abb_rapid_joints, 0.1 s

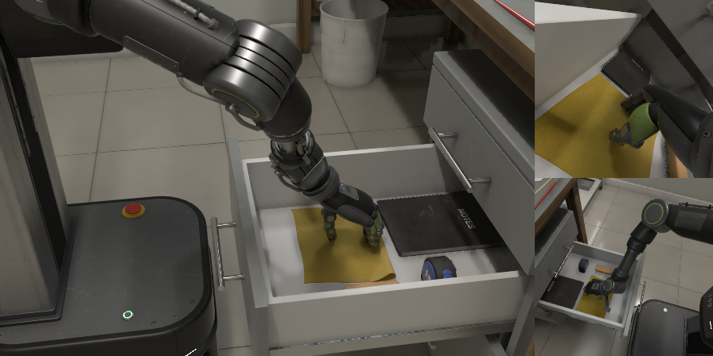R joints 72 30 48 86 16 45 -63, 471 -85 17, -2 0 -100, 100 -7 -1, 49, tips 16 17 113, 24 82 114, 6 83 114, -11 83 111, -28 82 97. Torso joints 468. Camera 209 -893 752, 11 80 -59, 99 -14 -1
MoveAbsJ [72.4,30.1,48.1,86.4,16.2,44.7,-63.1], vmax, fine, tool0;
g_MoveTo 49.0;
Set_thumb [16.2,17.4,113.2];
Set_index [24.4,82.4,113.6];
Set_middle [6.3,82.8,114.2];
Set_ring [-11.3,83.2,111.3];
Set_little [-27.8,82.2,97.4];
Set_torso [467.7];

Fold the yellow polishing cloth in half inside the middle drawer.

MoveAbsJ [72.2,30.1,48.1,86.3,15.9,44.6,-62.8], vmax, fine, tool0;
g_MoveTo 49.3;
Set_thumb [16.3,17.4,113.2];
Set_index [24.4,82.5,113.9];
Set_ring [-11.3,83.4,111.3];
Set_little [-27.9,83.7,97.4];
